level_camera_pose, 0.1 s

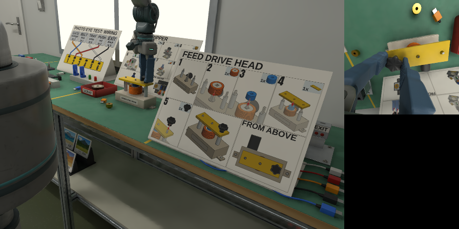R -98 250 1013, 0 100 0, -46 0 89, 34. Base. Camera 364, 2 37 93, 100 -6 0
R476562503500600500454500589034 B500500500

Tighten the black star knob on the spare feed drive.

R476562503500600500460500592028
